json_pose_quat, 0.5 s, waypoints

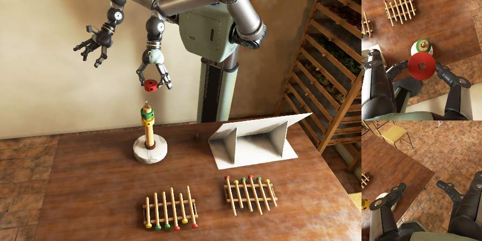R 588 -306 404, 74 -5 -67, -7 -100 0, 65, tips 0 -43 144, 23 103 129, 0 40 146, -23 100 131. L 526 -2 373, 40 18 -90, 39 -92 -1, 50, tips 0 35 144, 23 -89 140, 0 -33 146, -23 -81 144. Base. Camera 1223 644 1036, -60 -42 -68, -59 81 2
{"right": {"position": [0.588, -0.306, 0.404], "rotation": [0.014, 0.913, -0.033, 0.406], "gripper": 0.065, "thumb": [0.000, -0.043, 0.144], "index": [0.023, 0.103, 0.129], "middle": [0.000, 0.040, 0.146], "ring": [-0.023, 0.100, 0.131]}, "left": {"position": [0.526, -0.002, 0.373], "rotation": [0.051, -0.956, -0.191, -0.219], "gripper": 0.050, "thumb": [0.000, 0.035, 0.144], "index": [0.023, -0.089, 0.140], "middle": [0.000, -0.033, 0.146], "ring": [-0.023, -0.081, 0.144]}, "base": [0.000, 0.000, 0.000]}

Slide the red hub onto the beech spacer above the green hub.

{"right": {"position": [0.591, -0.308, 0.402], "rotation": [0.013, 0.914, -0.033, 0.405], "gripper": 0.066, "middle": [0.000, 0.041, 0.146], "ring": [-0.023, 0.103, 0.129]}, "left": {"position": [0.528, -0.004, 0.372], "rotation": [0.053, -0.956, -0.190, -0.218], "gripper": 0.035, "thumb": [0.000, 0.006, 0.135], "middle": [0.000, 0.010, 0.128], "ring": [-0.023, -0.080, 0.144]}, "base": [0.001, 0.000, 0.000]}
